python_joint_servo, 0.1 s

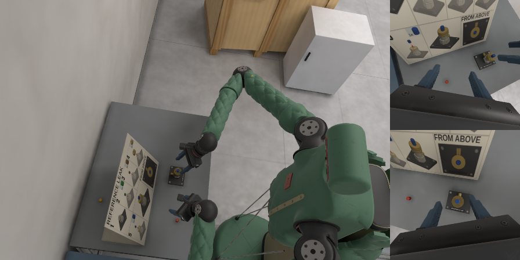R joints 54 54 -69 138 -135 78 52, 594 -135 994, 45 24 -86, 45 -89 -1, 64. L joints 54 47 -67 142 -140 85 56, 572 71 1035, 52 -28 -81, -48 -88 0, 70. Torso joints 757. Camera 603 524 2388, -3 -53 -85, -98 -16 13
right.servo_j([0.948, 0.951, -1.212, 2.408, -2.351, 1.370, 0.913])
right.gripper.move(0.064)
left.servo_j([0.943, 0.818, -1.174, 2.474, -2.441, 1.487, 0.978])
left.gripper.move(0.070)
torso.move(0.757)

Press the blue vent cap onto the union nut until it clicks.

right.servo_j([1.017, 0.962, -1.182, 2.459, -2.261, 1.425, 0.937])
right.gripper.move(0.080)
